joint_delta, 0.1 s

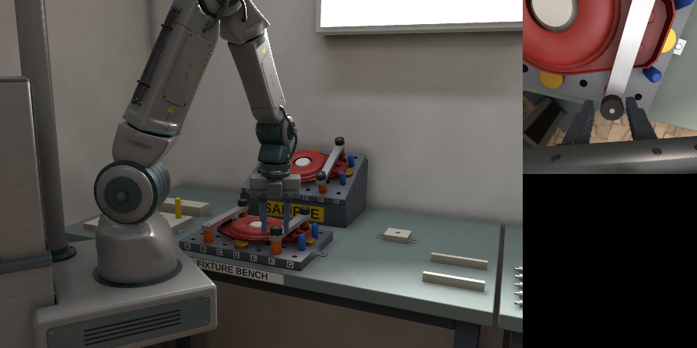R joints 31 19 47 136 -26 34 159, 387 64 84, 0 -1 -100, 85 -53 0, 38. Torso joints 499. Base. Camera -141 -925 455, 44 87 -22, 89 -45 0

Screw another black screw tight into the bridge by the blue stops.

R502501502500498500490500 B500500500
